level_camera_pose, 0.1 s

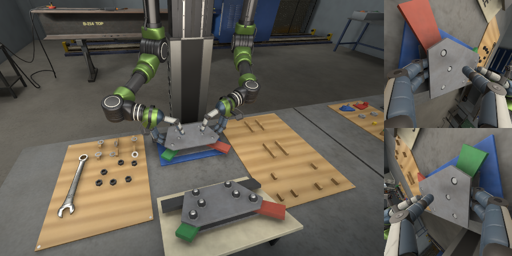R -51 470 519, 69 72 -3, -72 69 3, 55, tips 0 -37 146, 12 36 147, -12 36 147. L 84 469 559, -55 75 -38, -63 -66 -41, 55, tips 0 37 146, 12 -36 146, -12 -36 147. Base. Camera 537, 2 63 77, 100 -4 0
R487617380569572497428569503055t500500500i500500500m500500500 L521617390445575462437434459055t500500500i500500500m500500500 B500500500

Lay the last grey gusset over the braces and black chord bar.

R486617380569573497427569503052i500496500m500498499 L522618391446575462437434459051i500504499m500503500
